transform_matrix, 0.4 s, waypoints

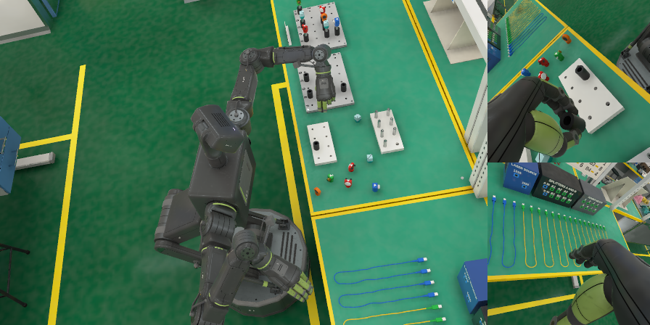R 317 -402 332, 0 0 -100, 94 -34 0, 96, tips 15 -12 123, 21 106 124, 4 106 125, -13 107 122, -28 104 102. L 339 421 116, 0 -1 -100, -14 99 -1, 16, tips 15 -33 124, 24 -64 125, 5 -64 125, -10 -43 56, -22 -42 51. Camera 519 -871 1750, -24 51 -83, 97 15 -19
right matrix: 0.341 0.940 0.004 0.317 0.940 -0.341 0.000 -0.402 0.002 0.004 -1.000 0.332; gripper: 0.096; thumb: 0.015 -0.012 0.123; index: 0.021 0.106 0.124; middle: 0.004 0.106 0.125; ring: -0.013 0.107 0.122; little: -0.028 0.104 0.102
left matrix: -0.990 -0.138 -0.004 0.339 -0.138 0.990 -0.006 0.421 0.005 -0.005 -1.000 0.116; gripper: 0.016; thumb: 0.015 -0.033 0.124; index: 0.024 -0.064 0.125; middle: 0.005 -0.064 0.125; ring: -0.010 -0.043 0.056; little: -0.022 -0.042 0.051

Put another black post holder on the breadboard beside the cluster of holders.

right matrix: 0.341 0.940 0.004 0.317 0.940 -0.341 0.000 -0.401 0.002 0.004 -1.000 0.332
left matrix: -0.843 -0.538 -0.001 0.341 -0.538 0.843 0.002 0.544 0.000 0.002 -1.000 0.115; gripper: 0.002; thumb: 0.017 -0.051 0.118; index: 0.022 -0.054 0.121; middle: 0.005 -0.054 0.121; little: -0.021 -0.041 0.052
